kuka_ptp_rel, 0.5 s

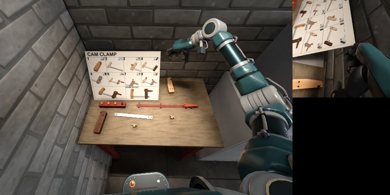R joints 60 43 -42 73 85 -73 -48, 657 -216 241, 14 1 -99, 46 88 7, 30, tips 16 16 107, 16 78 108, 6 43 74, -10 40 66, -22 39 59. Torso joints 796. Base. Head -5 55. Camera 126 -11 676, 57 -4 -82, -8 -100 0

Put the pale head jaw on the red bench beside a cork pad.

PTP_REL {A1 -4.56, A2 -5.93, A3 -3.13, A4 -14.67, A5 4.89, A6 1.30, A7 -30.01}
GRIP(30.2)
SET_torso({t1 -0.9})
